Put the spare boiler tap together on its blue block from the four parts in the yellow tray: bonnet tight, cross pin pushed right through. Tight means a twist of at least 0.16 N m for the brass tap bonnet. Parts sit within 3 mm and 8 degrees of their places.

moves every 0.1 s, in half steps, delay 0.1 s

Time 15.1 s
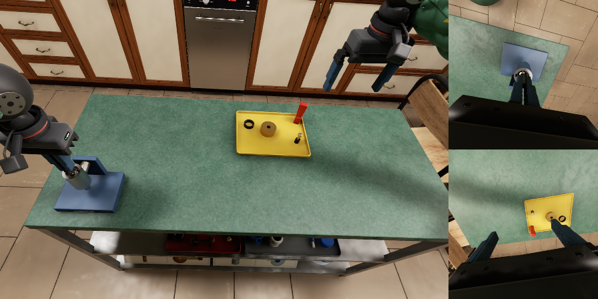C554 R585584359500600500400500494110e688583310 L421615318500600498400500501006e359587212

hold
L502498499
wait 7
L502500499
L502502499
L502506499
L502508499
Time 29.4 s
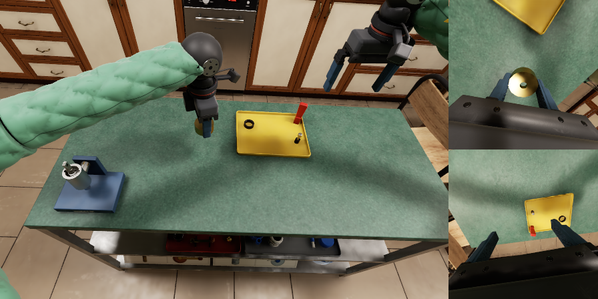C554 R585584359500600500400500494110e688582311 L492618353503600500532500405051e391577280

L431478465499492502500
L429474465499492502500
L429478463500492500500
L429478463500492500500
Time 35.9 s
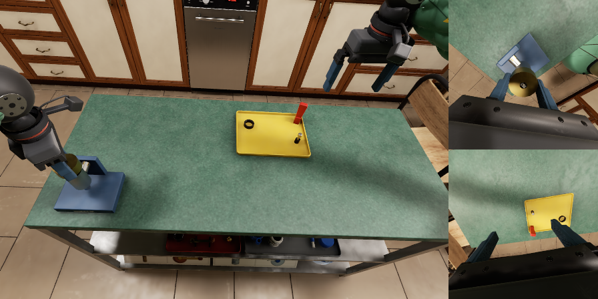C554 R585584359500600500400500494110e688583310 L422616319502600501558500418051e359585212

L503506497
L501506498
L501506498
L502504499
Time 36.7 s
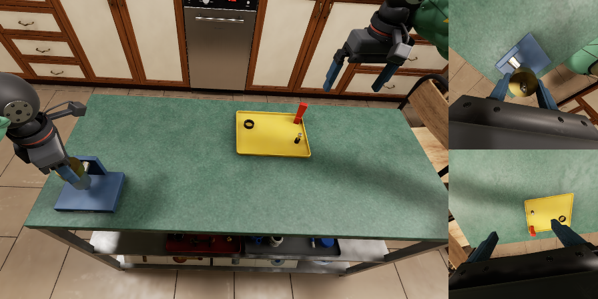C554 R585584359500600500400500494110e688583310 L422619319502600501558500418051e359586211

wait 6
L503500497
L503502497
L502504499
L502504499
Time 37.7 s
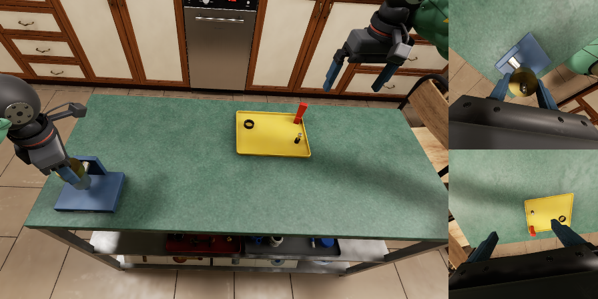C554 R585584359500600500400500494110e688583310 L422620319501600501558500419051e359586211

hold
hold
hold
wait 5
L502502499501514498500
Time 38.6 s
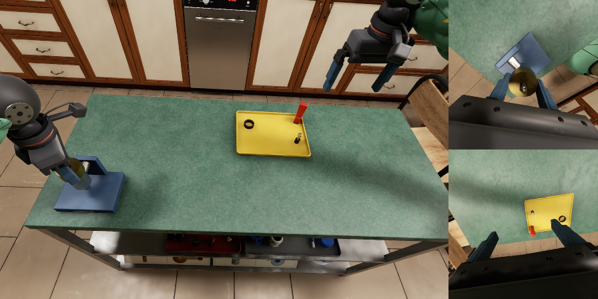C554 R585584359500600500400500494110e688583311 L422620319501600501558500419051e359586211

L502502499500532500500
L502502499500552500500
L502500499500566500500
L502500499500572500500
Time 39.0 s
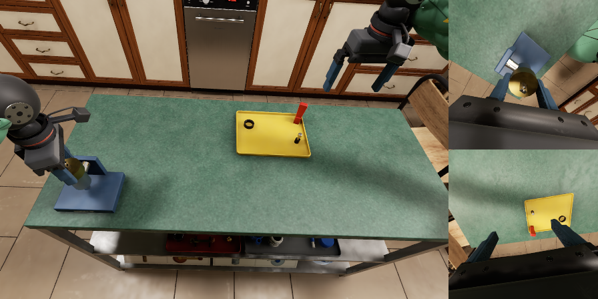C554 R585584359500600499400500494110e688583311 L422620319502600500523500403051e359586211

L502500499500574500500
L502502499500574500500e502496509
L502502499500576500500
L502502499500576500500
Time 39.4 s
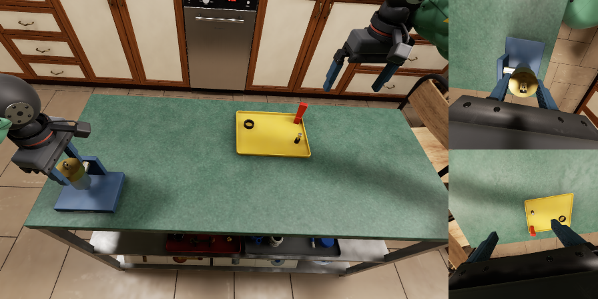C554 R585584359500600500400500494110e688583310 L422620318502600499478500402051e359586211

L502502499500576500500
L502502499500576500500
L502502499500576500500
L502502499500574500500
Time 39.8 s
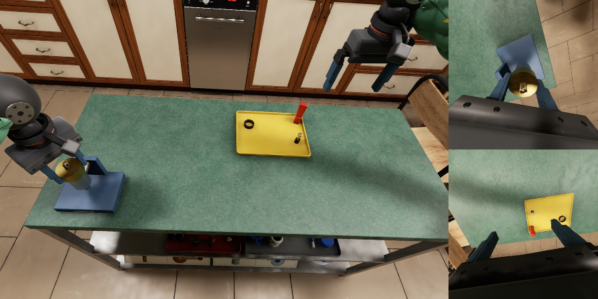C554 R585584359500600500400500494110e688583311 L422620318501600499432500427051e359586211

L502502499500574500500
L502502499502574501500
L502502499502574501500e504496509
L502502499500562500500
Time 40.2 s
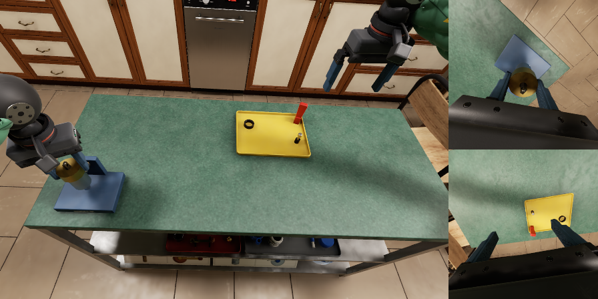C554 R585584359500600500400500494110e688583311 L421620318500600499405500470051e359586211

L502502499500544500500
L502502499500524500500
L502502499500510500500
hold
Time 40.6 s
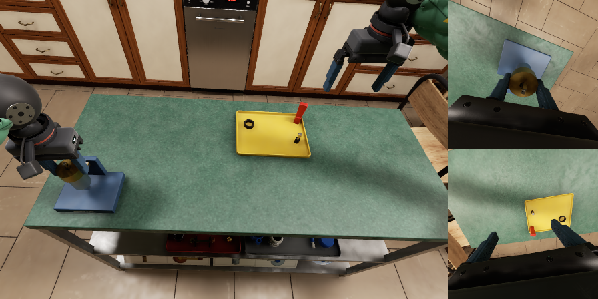C554 R585584359500600500400500494110e688583311 L421620318500600499400500490051e359586211

hold
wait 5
L502502499500514500500
L502502499500530500500
L502500499500550500500
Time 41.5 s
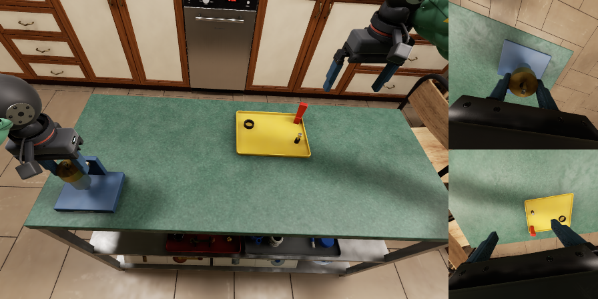C554 R585584359500600500400500494110e688583311 L421620319500600499400500500051e359586211

L502500499500564500500
L502502499500570500500
L502502499502570501500
L503502497502572501500
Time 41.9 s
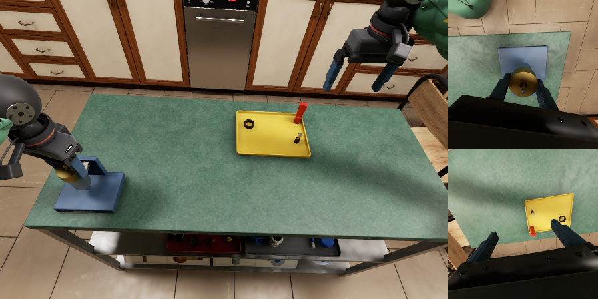C554 R585584359500600500400500494110e688583311 L421620319500600499408500539051e359587211

L503502497500572500500e504494509
L503502497499572502500
L502502499499574502500
L502502499500570500500
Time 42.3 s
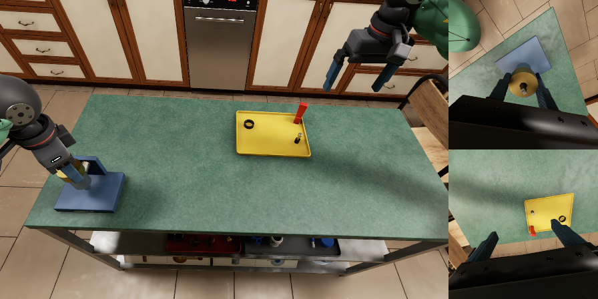C554 R585584359500600500400500494110e688583311 L421620319499600500443500582051e359586211

L502502499502572501500
L503502497502570501500
L503502497502572501500
L503500497500572500500
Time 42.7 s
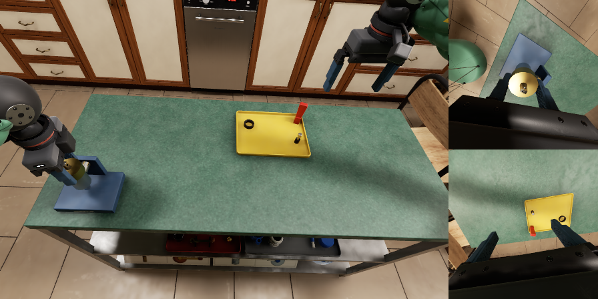C554 R585584359500600499400500494110e688583311 L421620319499600501490499599051e359587211

L503500497500572500500
L503500497500572500500
L502500499500572500500
L503500497502572501500e504496509
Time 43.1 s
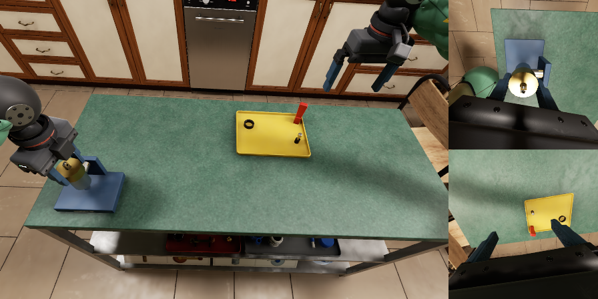C554 R585584359500600500400500494110e688583310 L421620319499600501539499592051e359587211

L503500497502572501500
L503500497500572500500
L503500497500570500500
L502500499500570500500
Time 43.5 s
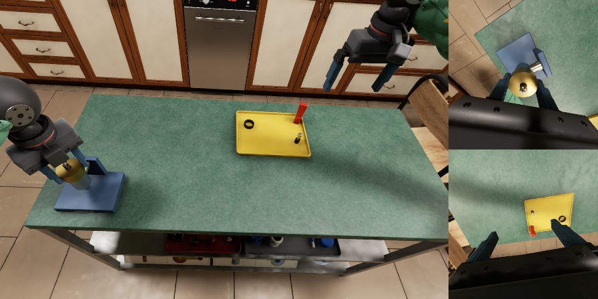C554 R585584359500600500400500494110e688583310 L422620319500600502579499561051e359587211

L502500499500572500500
L502500499500572500500
L502500499500572500500
L502500499500572500500e500498506
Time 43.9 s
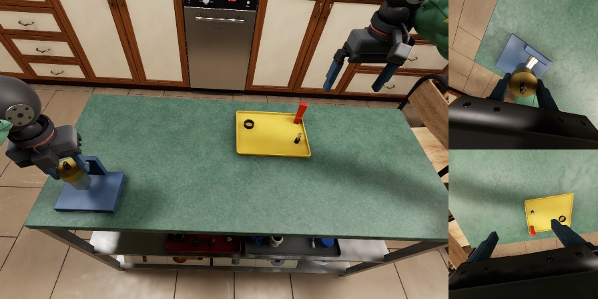C554 R585584359500600500400500494110e688583310 L422621319500600502598499522051e359587211

L502500499500568500500
L502500499500560500500
L502500499500544500500
L502500499500524500500
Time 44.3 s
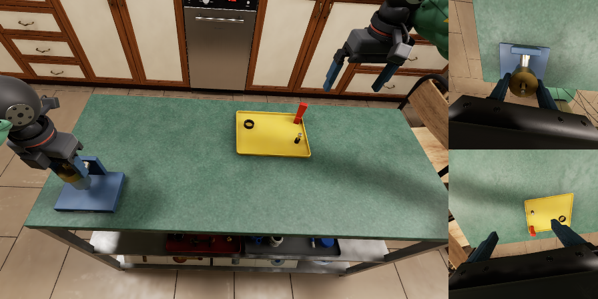C554 R585584359500600500400500494110e688583310 L422621319501600501597500475051e359587211

hold
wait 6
L502496499500500500515
hold
L502494499
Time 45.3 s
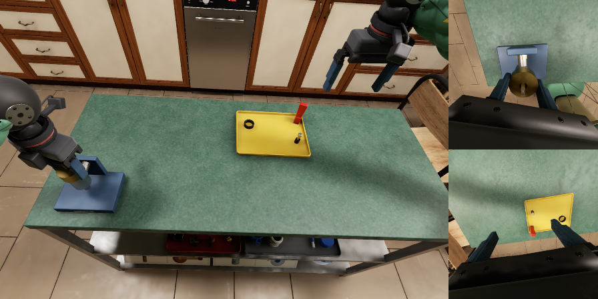C554 R585584359500600499400500494110e688583310 L422621319501600501596500472057e359587211

L502494499502498501500
L502494499502480501500
L502496499500456500500
L502498499500426500500
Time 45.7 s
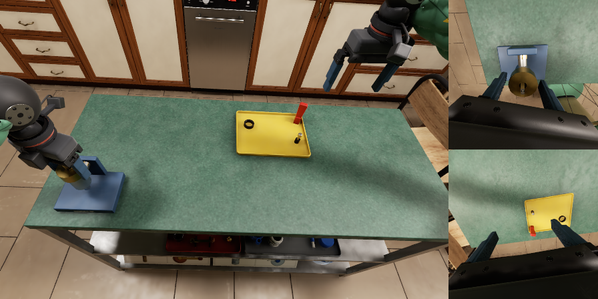C554 R585584359500600500400500494110e688583310 L422620319501600502599500486066e359587211

L502498499500404500500
L502498499500394500500e502494507
L502496499500392500500
L501494498500392500500
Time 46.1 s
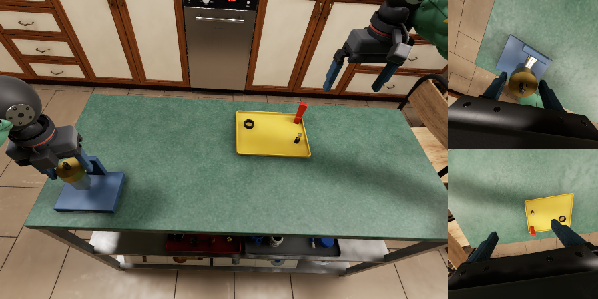C554 R585584359500600499400500494110e688583310 L422621319500600502589500546066e359586211

L502496499500392500500
L502498499500392500500
L502498499500394500500
L501496498501392498500
